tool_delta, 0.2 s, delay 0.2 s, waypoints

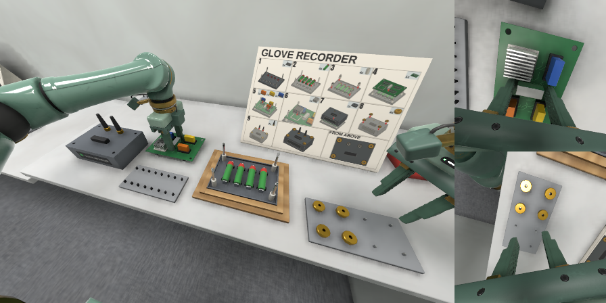R 283 240 121, 0 100 0, -25 0 97, 38. L -173 332 385, 0 100 -1, 27 1 96, 50. Base. Camera 1183, 0 70 71, 100 0 0

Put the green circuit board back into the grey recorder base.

R500500500500500498500 L500500495500500501450 B500500500
